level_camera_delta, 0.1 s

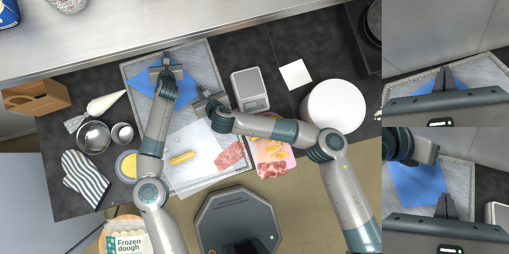R 28 932 257, -27 74 61, 91 0 40, 4. L -112 932 407, -8 61 79, 99 0 10, 4. Camera 965, -1 99 11, 100 1 0

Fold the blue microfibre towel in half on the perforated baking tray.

R487448516501494501499 L470447480492494499499
